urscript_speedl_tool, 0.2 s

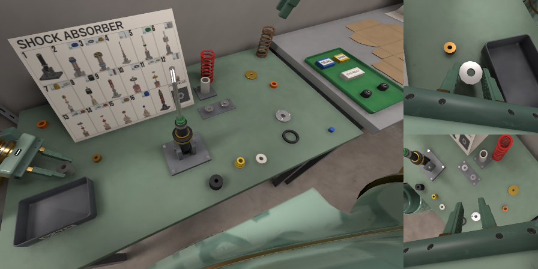R 195 185 478, -34 94 2, 10 1 99, 28. L -414 494 204, 69 72 -3, -5 1 -100, 39. Camera 544, 0 84 55, 100 0 0

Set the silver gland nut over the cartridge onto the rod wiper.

speedl(in_tool([0.000, 0.000, 0.000, 0.00, 0.00, 0.00]), a=5) # right
rq_move(189) # right
speedl(in_tool([0.238, -0.019, -0.046, 0.33, 0.02, -0.35]), a=5) # left
rq_move(187) # left
